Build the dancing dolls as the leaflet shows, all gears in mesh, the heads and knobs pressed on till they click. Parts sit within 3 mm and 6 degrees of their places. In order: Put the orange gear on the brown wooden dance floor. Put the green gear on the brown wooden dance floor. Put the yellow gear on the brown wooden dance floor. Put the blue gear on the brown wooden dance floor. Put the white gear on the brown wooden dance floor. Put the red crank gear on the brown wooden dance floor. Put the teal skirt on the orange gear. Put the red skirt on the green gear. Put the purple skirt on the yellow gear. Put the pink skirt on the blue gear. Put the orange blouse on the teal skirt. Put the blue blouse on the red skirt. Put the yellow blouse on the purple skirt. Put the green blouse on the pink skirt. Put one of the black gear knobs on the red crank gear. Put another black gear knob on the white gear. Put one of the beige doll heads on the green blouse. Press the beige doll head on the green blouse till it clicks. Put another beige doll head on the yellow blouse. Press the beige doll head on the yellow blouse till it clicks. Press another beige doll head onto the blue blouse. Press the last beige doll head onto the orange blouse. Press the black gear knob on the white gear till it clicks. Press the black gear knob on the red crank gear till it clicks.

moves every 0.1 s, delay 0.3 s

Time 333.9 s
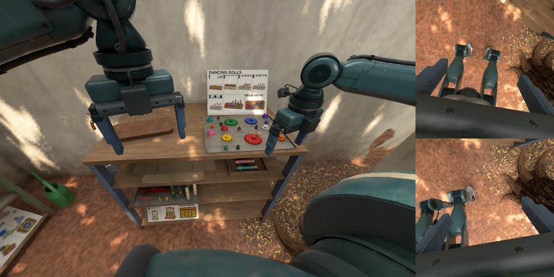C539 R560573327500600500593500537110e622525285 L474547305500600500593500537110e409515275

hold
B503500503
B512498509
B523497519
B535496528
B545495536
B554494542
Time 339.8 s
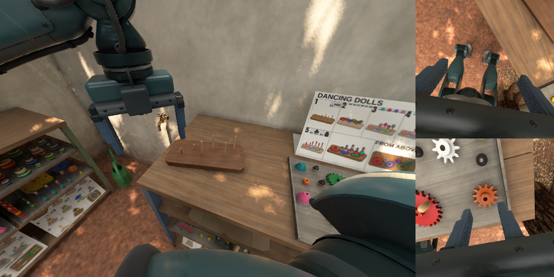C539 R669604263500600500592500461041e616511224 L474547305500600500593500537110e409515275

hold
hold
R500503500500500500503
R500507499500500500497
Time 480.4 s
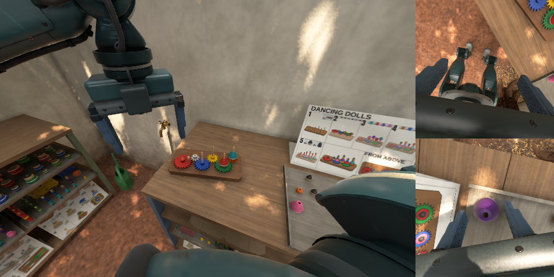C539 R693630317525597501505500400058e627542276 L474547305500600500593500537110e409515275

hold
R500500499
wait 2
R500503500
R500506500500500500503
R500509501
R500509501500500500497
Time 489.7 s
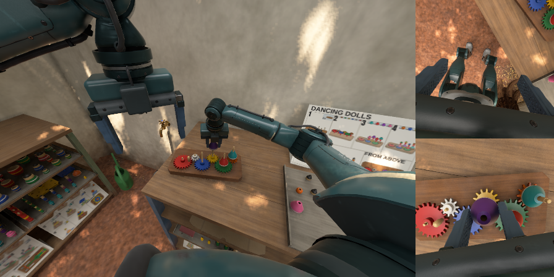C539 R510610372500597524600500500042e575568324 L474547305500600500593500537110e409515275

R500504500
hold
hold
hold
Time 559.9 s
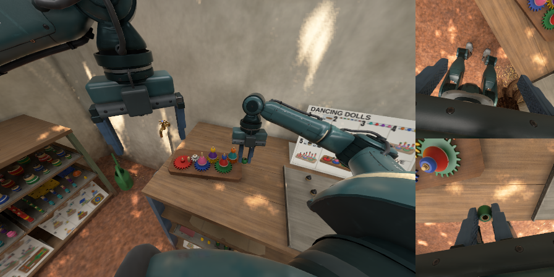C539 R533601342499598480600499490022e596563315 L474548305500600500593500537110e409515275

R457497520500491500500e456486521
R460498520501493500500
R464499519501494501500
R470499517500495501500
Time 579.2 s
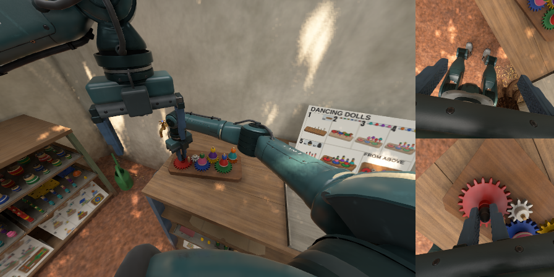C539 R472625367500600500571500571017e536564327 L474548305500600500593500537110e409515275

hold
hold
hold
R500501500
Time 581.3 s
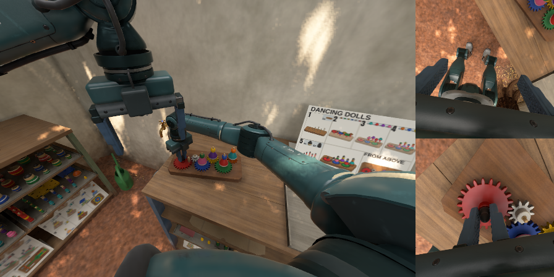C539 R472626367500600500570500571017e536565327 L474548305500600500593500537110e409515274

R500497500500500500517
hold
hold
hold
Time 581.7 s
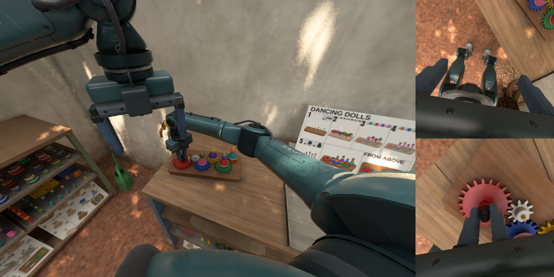C539 R472625367500600500571500571020e536564327 L474548305500600500593500537110e409515275

hold
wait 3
R501497500
R501493499
R501486500
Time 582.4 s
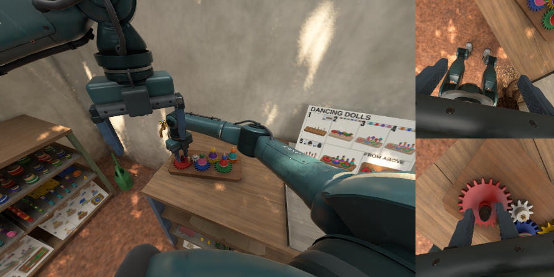C539 R472625367500600500571500571034e536564327 L474548305500600500593500537110e409515275

R501480500
R501473500e504485505
R501469498
R500469498
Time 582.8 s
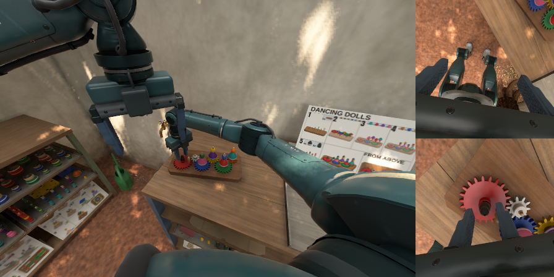C539 R473619367500600500570500571034e537562328 L474548305500600500593500537110e409515275

R500471498
R504478499
R508484498
R516492494500502500500
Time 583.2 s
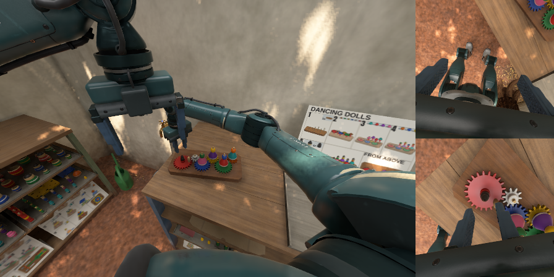C539 R473606366500600500570500571034e538556330 L474548305500600500593500537110e409515275

R523497489500503500500
R531500486499506500500
R536501484499508500500
R541503482499510500500e545504498
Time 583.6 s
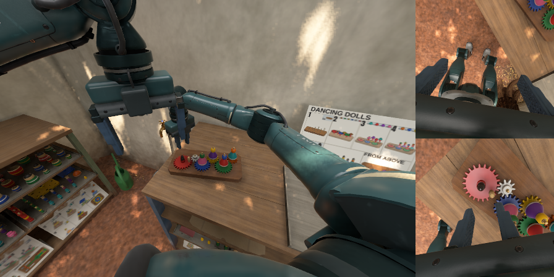C539 R478602364500600500572500570034e543555331 L474548305500600500593500537110e409515275

R544504481498511499500
R546504482498513499500
R547505483498514500500
R548505483498515500500
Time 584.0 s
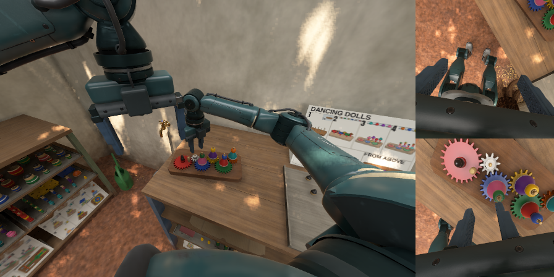C539 R494602357499600500580501560034e561557330 L474548305500600500593500537110e409515275

R549505481498515500500
R548505480498516500500
R546504481498517500500
R545503483498517500500
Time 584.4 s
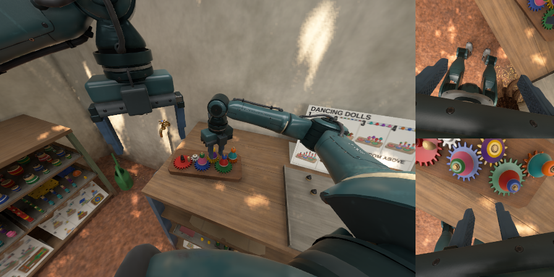C539 R514604349499600498591502542034e581559325 L474547305500600500593500537110e409515275

R544502484499517499500
R543502483499517499500
R543502483498517500500
R543503481498517500500
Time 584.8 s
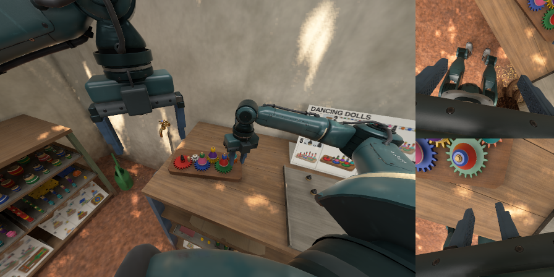C539 R536606340498600496599502515034e605555310 L474547305500600500593500537110e409515275

R542504480498517500500
R541504480498517500500
R541503480499517500500
R540503479499517500500
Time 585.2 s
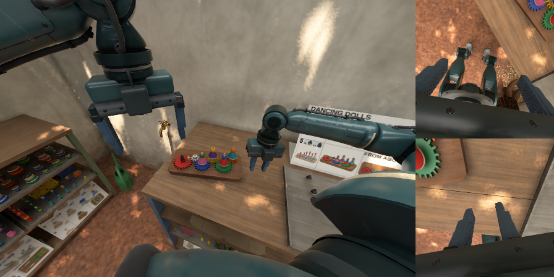C539 R554607332497600495599503490034e619547294 L474547305500600500593500537110e409515275

R541503477498517500500e514473455
R541505473498517500500
R539506470499517500500
R536507468499516500500
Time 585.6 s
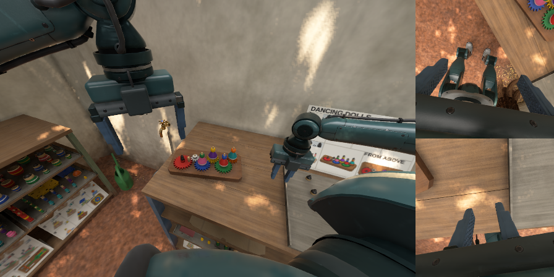C539 R571608322495600494593502465034e626535275 L474547305500600500593500537110e409515275

R534508467498516500500e499478457
R530510465498515500500
R526511463499514500500
R523512458499513499500
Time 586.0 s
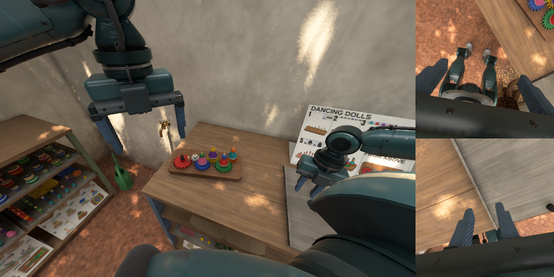C539 R585611310493600494584502445034e628525260 L474547305500600500593500537110e409515275

R521513456499512499500e489483464
R518514458499511500500
R517515461499509500500
R516514466499506500500
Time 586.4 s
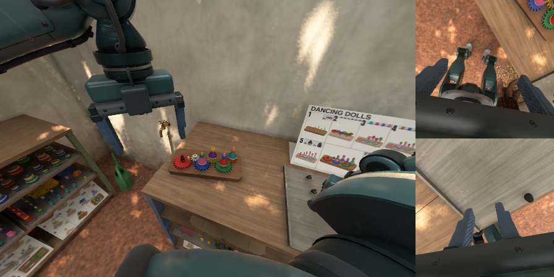C539 R596616293492599493570501429034e624516244 L474547305500600500593500537110e409515275

R515514471499504500500
R512517478e499494505
R509521486
R505520494
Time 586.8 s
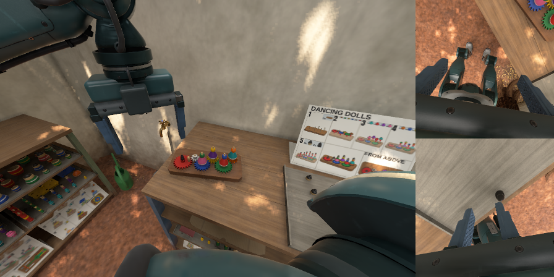C539 R603622277491599494562500421034e620511233 L474547305500600500593500537110e409515275

R502517499
R499515499
R499514499
R500510500
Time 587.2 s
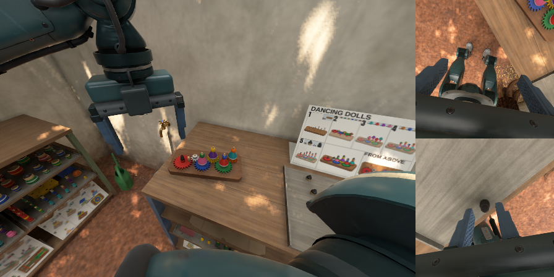C539 R606631272491599493561500421034e622513237 L474547305500600500593500537110e409515275

R500506501
R500503500
hold
hold
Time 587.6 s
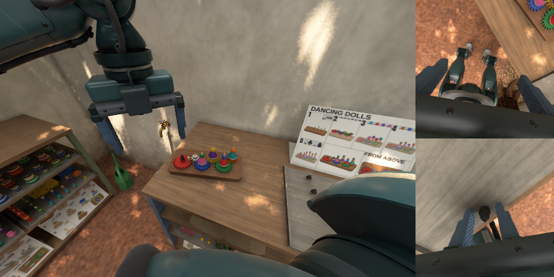C539 R605636272491599493561500421034e623516239 L474547305500600500593500537110e409515275

R500500500500500500492
hold
R500500500500500500492
hold
R500500500500500500492
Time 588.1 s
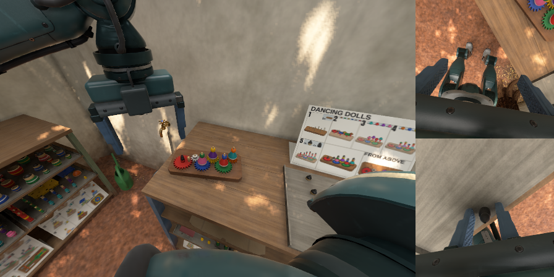C539 R605636272491599493561500421029e624517240 L474547305500600500593500537110e409515275

hold
R500500500500500500493
hold
R500500500500500500493
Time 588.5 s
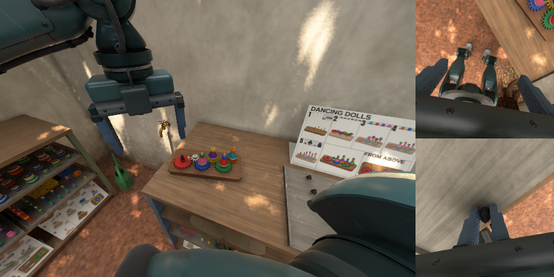C539 R605636272491599493561500421017e624517240 L474547305500600500593500537110e409515275

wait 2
R500496500
R500492500
R499485501500499500500
R498479503500498500500
R495473510500496500500
R491471517500495500500e493489493
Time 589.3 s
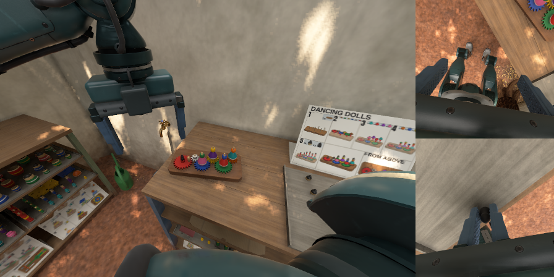C539 R605634272491599493561500421017e623515239 L474547305500600500593500537110e409515275

R485474525500494500500
R479478533500494500500
R475482537500493500500
R473483540500492501500
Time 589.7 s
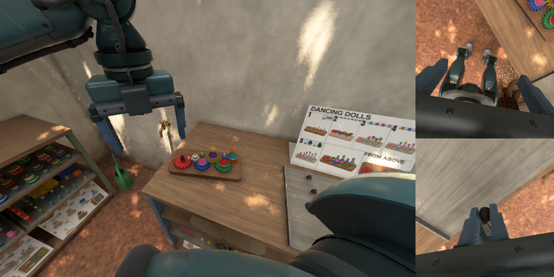C539 R602621279492599493567500425017e620509236 L474547305500600500593500537110e409515275

R473483540500491501500e511518527
R473483539501490500500
R472484538501490500500
R471485536500490500500
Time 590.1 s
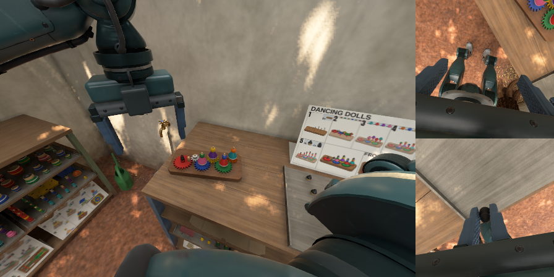C539 R591613296493599491575500434017e624513247 L474547305500600500593500537110e409515275

R469486535500490500500
R466487535500490500500
R464490534500489501500
R463492533500489501500
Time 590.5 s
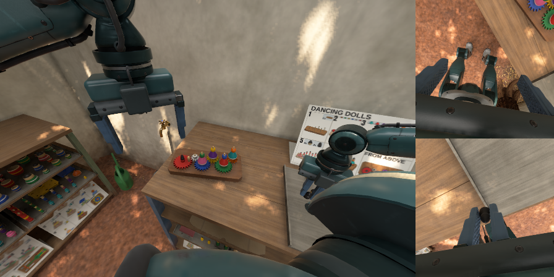C539 R580606310494599491583500444017e626520259 L474547305500600500593500537110e409515275

R462494531500489500500
R460495530501489500500
R459496529501489500500e472537548
R458497527501489500500
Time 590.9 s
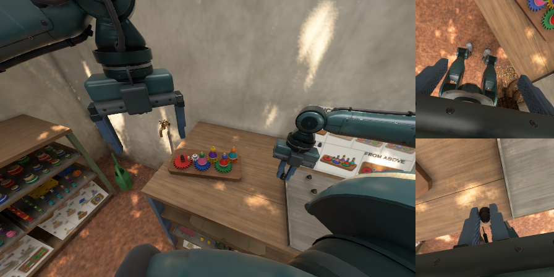C539 R563602326495599489592500460017e624540285 L474547305500600500593500537110e409515275

R457499525500489500500
R456501524500489500500e460523539
R457500525501489500500
R458499525501490500500
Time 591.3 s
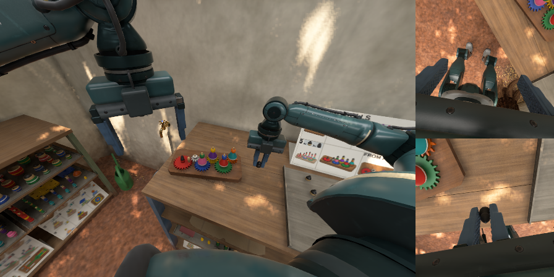C539 R545602338497599489597500476017e610556305 L474548305500600500593500537110e409515275

R457499524500490500500
R456501524500490500500
R455502524501491500500e456495523
R456502525501492501500
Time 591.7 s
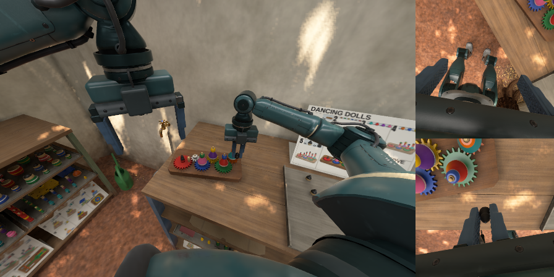C539 R527601349499599488600500491017e591561319 L474548305500600500593500537110e409515275

R458500526501493501500
R459500524501493500500
R461501524501494500500
R465501523501495501500
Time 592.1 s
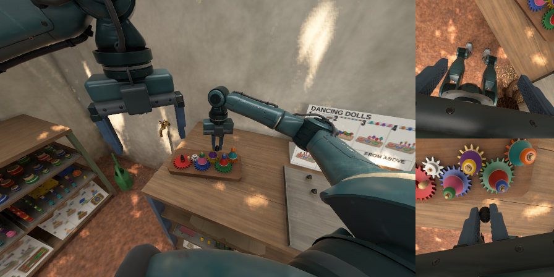C539 R508601360501599488600500504017e571559328 L474547305500600500593500537110e409515275

R470502520501496501500
R474503516
R481507512
R488512508
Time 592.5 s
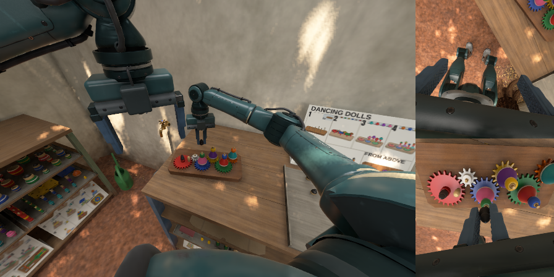C539 R493601369502599489599500512017e552557331 L474547305500600500593500537110e409515275

R495515504500500500500
R498514501
R500513500e501502499
R500512500
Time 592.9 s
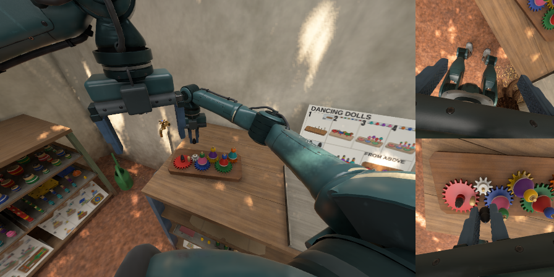C539 R487605373502599489599500513017e543557330 L474547305500600500593500537110e409515275

R500511500
R500512500
R500511501
R501511501
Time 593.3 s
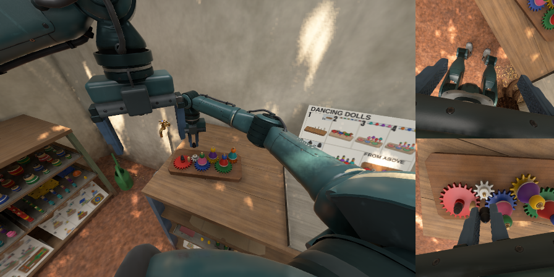C539 R487611373502599489599500513017e543559330 L474548305500600500593500537110e409515275

R501511500
R501511500
R500512500
R500512500
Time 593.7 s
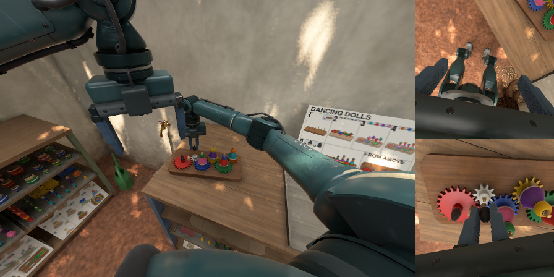C539 R487616373502599489599500512017e543560330 L474548305500600500593500537110e409515275

R500510500
R500506500
hold
hold
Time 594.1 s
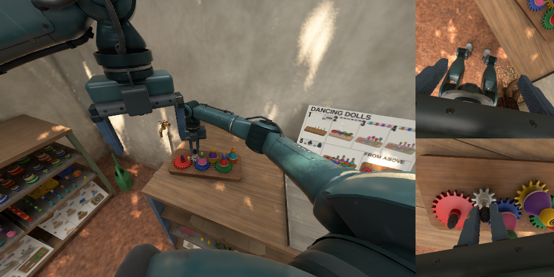C539 R488621373502599489599500513017e542563329 L474548305500600500593500537110e409515275

R500500500
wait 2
R500502500
R500504501
R500506501
R500506500
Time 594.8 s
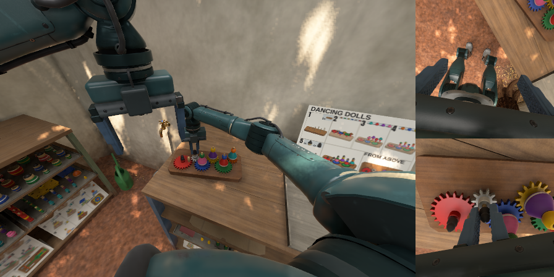C539 R487622373501599489599500512017e542563329 L474548305500600500593500537110e409515275

R500505500
R500505500
R500503500
hold
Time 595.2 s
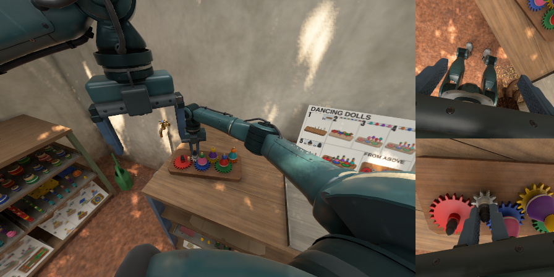C539 R487623373501599489599500512017e542564329 L474548305500600500593500537110e409515275

hold
R500501500
R500503499
R500504499
R500504499
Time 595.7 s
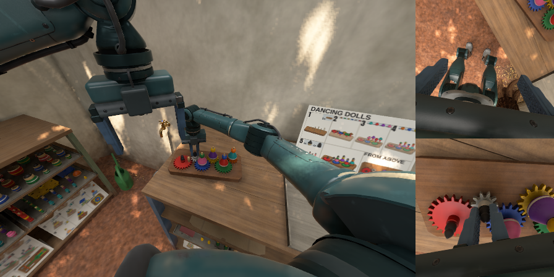C539 R487625373501599489599500512017e541565328 L474548305500600500593500537110e409515275

R500506499
R500507499
hold
hold
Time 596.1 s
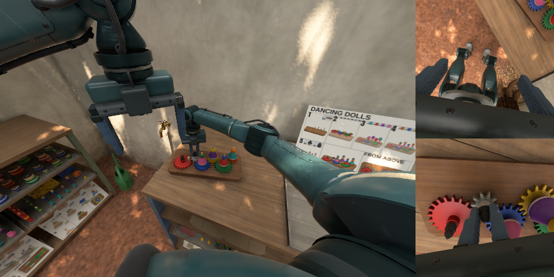C539 R487625373501599489599500512017e541565329 L474548305500600500593500537110e409515275

R500506499
R500504500
R500502500
R500500500
R500498500
R500497500
hold
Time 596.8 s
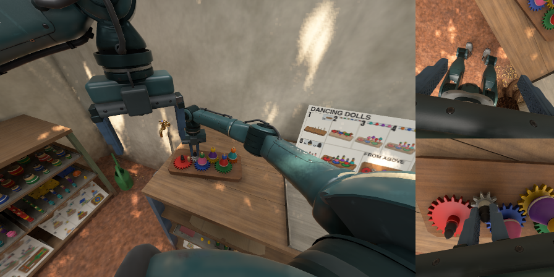C539 R487625373502599489599500513017e541565328 L474548305500600500593500537110e409515275

hold
R500497500500500500519
hold
hold
hold
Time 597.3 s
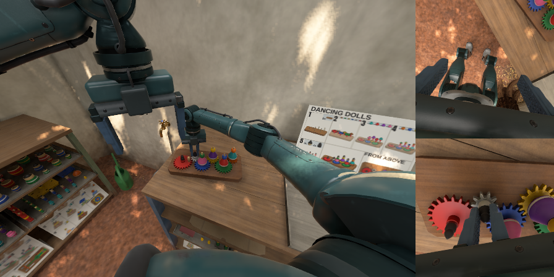C539 R487625373501599489599500512017e542565328 L474547305500600500593500537110e409515274

hold
hold
hold
hold
R500497500
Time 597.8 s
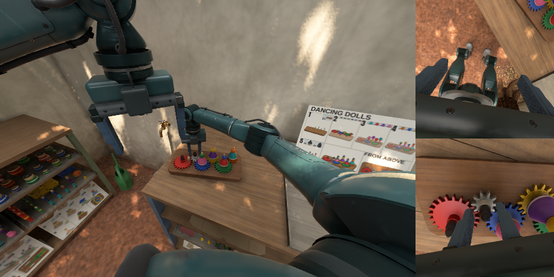C539 R487624373501599489599500512036e542565328 L474548305500600500593500537110e409515275

R500493499
R500486499
R499480499
R499474499
R500470499
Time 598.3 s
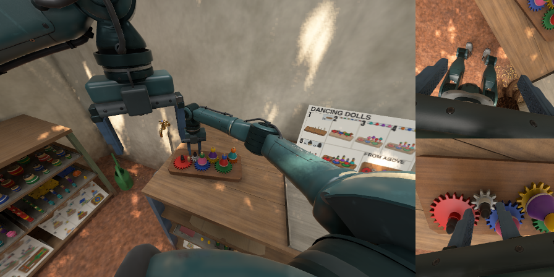C539 R487622373501599489599500512036e542564329 L474548305500600500593500537110e409515275

R500469499
R500471499e503485504
R504477498
R509482497
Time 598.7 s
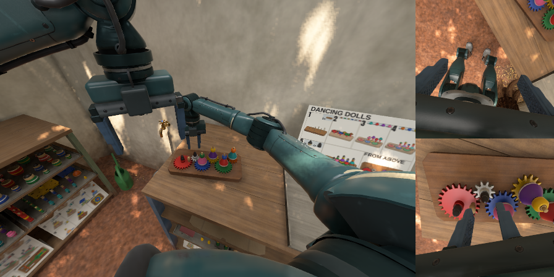C539 R487609373501599489599500512036e543559330 L474548305500600500593500537110e409515275

R517490495
R524496493500501500500
R533500490500502500500
R538500488501502500500
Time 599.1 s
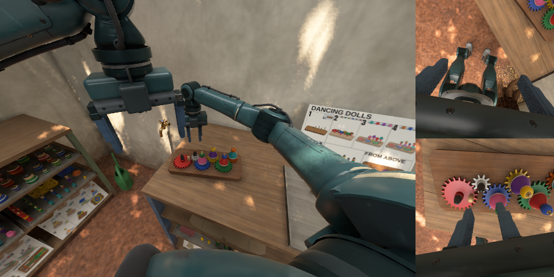C539 R491600371501599489599500512036e549555331 L474547305500600500593500537110e409514275

R543501485501503500500
R546502483500503500500
R546502484500504500500e548500486
R545501485501504500500
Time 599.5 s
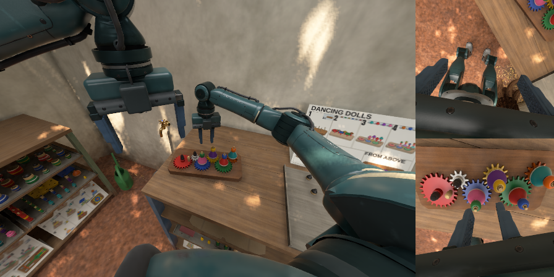C539 R507600366501600491600500509036e567558329 L474547305500600500593500537110e409514274

R546501486501504500500
R546502486500504500500
R546502485500505499500
R545502483501505499500
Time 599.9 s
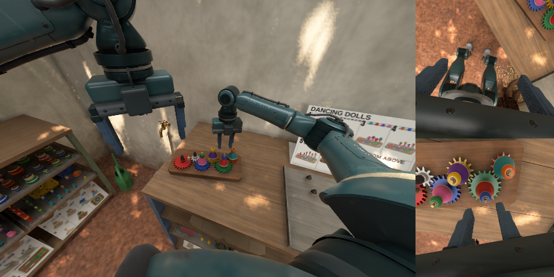C539 R526602359500600493600500503036e588558322 L474548305500600500593500537110e409515275

R547503482501505500500
R548505482501505500500
R548506481501505500500
R547505482501505500500
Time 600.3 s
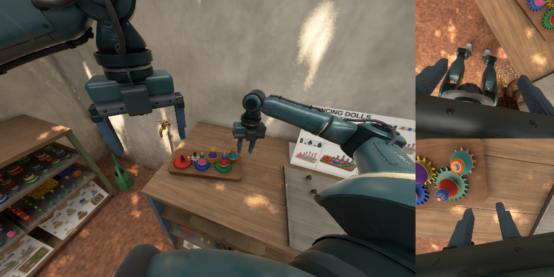C539 R546603351500600494600500496036e606555310 L474548305500600500593500537110e409515275

R547506484501504500500
R546508484501504500500
R546509484501504500500
R545510483501504500500
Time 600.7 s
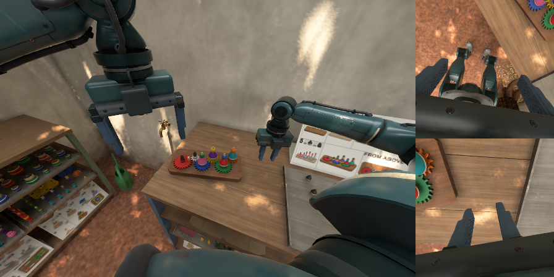C539 R564605344500600496599500490036e617549297 L474548305500600500593500537110e409515275

R544511483501504499500e511478466
R542513483501504499500
R542513484501504500500
R542512484501503500500
